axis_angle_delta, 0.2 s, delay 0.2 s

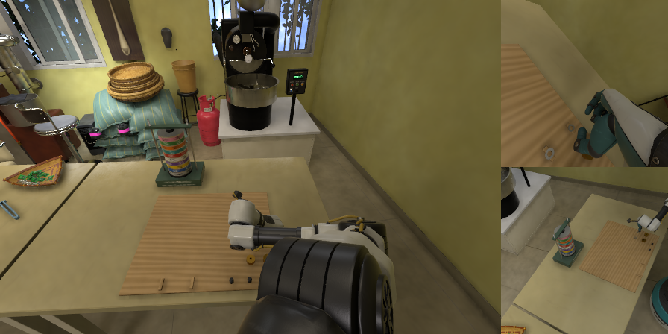R 187 -512 60, 0 0 -100, -64 -77 0, 16, tips 17 25 106, 17 67 108, 6 44 74, -10 41 66, -21 39 59. Base. Head -62 38. Camera 30 -82 748, 37 -69 -62, -88 -47 0

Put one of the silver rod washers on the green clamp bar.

position: 0.3 0.4 -1.4; gripper: 1.4; thumb: 0.1 0.2 -0.1; index: 0.0 0.1 -0.1; middle: 0.0 0.0 0.0; ring: 0.0 -0.1 0.0; little: 0.0 0.0 0.1
base: 0.0 0.0 0.0
head: 0.1 -0.1
